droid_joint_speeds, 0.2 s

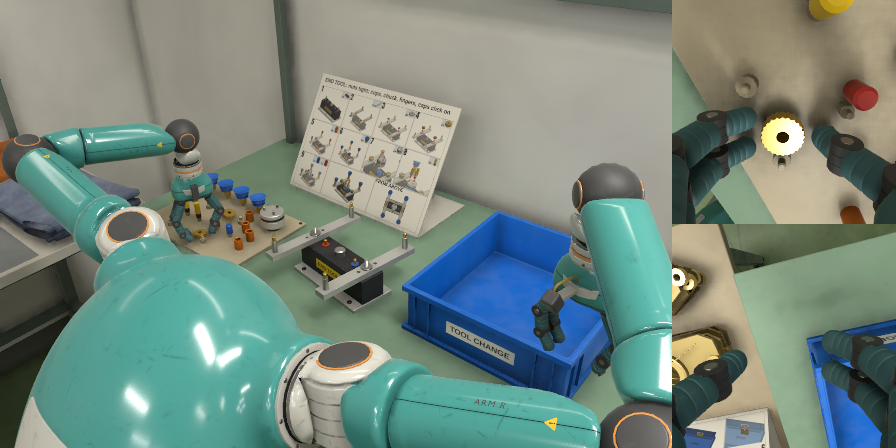R joints 109 111 -54 118 118 -106 -42, 368 -380 183, 0 0 -100, 15 99 0, 51, tips 0 -34 145, 12 34 147, -12 34 147. L joints 128 123 -108 115 -81 81 -7, 364 499 19, 0 0 -100, 92 -38 0, 37, tips 0 28 146, 12 -26 147, -12 -27 147. Torso joints 380. Camera -286 -602 774, 60 61 -52, 69 -72 -4

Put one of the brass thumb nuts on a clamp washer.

[0.00, 0.00, 0.00, 0.00, 0.00, 0.00, 0.00, 0.60, 0.000, 0.000, 0.000, 0.000, 0.000, 0.000, 0.000, 0.000, 0.000, -0.02, -0.01, -0.02, 0.00, -0.01, -0.03, 0.00, 0.70, 0.000, 0.000, 0.000, 0.000, 0.000, 0.000, 0.000, 0.000, 0.000, 0.000]
